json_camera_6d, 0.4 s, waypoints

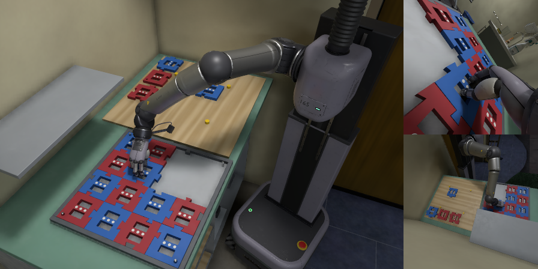R -198 121 1058, -3 77 63, -25 61 -75, 11, tips 14 31 106, 17 56 107, 3 54 106, -8 34 54. Base. Camera 1655, 0 -73 -69
{"arm": {"position": [-0.198, 0.121, 1.058], "rotation": [0.968, 0.178, -0.176, -0.249, 0.607, -0.755], "gripper": 0.011, "thumb": [0.014, 0.031, 0.106], "index": [0.017, 0.056, 0.107], "middle": [0.003, 0.054, 0.106], "ring": [-0.008, 0.034, 0.054]}, "base": [0.000, 0.000, 0.000]}

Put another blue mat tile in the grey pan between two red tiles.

{"arm": {"position": [-0.198, 0.124, 1.060], "rotation": [0.968, 0.177, -0.177, -0.249, 0.608, -0.754], "gripper": 0.030, "thumb": [0.012, 0.019, 0.105], "index": [0.017, 0.060, 0.107], "middle": [0.003, 0.064, 0.106], "ring": [-0.008, 0.034, 0.053]}, "base": [0.000, 0.000, 0.000]}
